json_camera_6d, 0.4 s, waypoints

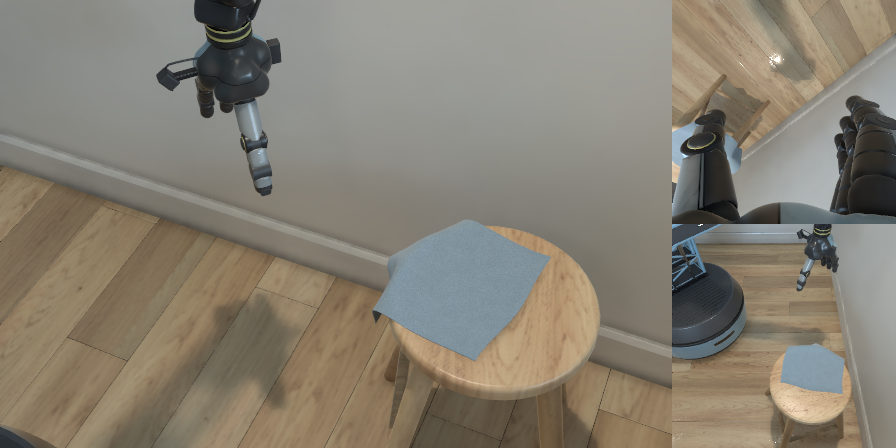R -133 -123 1338, 3 68 73, -35 -68 64, 152, tips 0 -92 176, 30 90 178, 0 90 178, -30 90 178. Camera 1480, -3 -68 -73
{"arm": {"position": [-0.133, -0.123, 1.338], "rotation": [-0.936, 0.274, -0.221, -0.352, -0.681, 0.643], "gripper": 0.152, "thumb": [0.000, -0.092, 0.176], "index": [0.030, 0.090, 0.178], "middle": [0.000, 0.090, 0.178], "ring": [-0.030, 0.090, 0.178]}}

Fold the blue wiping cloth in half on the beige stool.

{"arm": {"position": [-0.131, -0.054, 1.413], "rotation": [-0.936, 0.274, -0.221, -0.351, -0.681, 0.643], "gripper": 0.152, "thumb": [0.000, -0.092, 0.176], "index": [0.030, 0.090, 0.178], "middle": [0.000, 0.090, 0.178], "ring": [-0.030, 0.090, 0.178]}}
